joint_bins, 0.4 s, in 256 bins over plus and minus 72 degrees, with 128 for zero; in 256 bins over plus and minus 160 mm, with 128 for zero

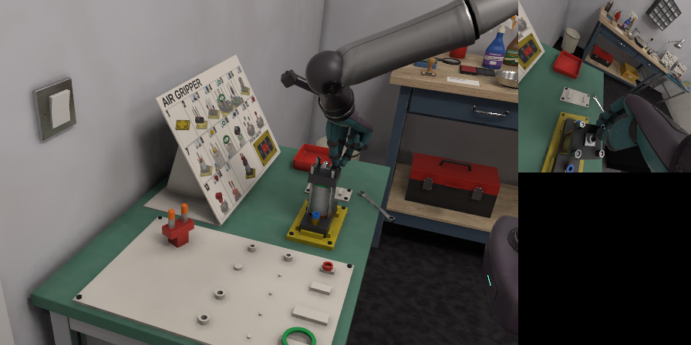R joints 5 22 14 96 -36 85 130, 472 -60 151, 0 1 -100, -36 -93 -1, 1, tips 15 38 123, 24 53 125, 6 54 125, -10 41 58, -21 41 53. Torso joints 634. Base. Camera 344 881 588, 27 -85 -46, -94 -33 6

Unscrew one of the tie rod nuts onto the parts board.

139 107 130 154 118 76 69 0 128 128 128 128 128 128 128 128 128 128 129 127 128 128 127 128 128 128 128
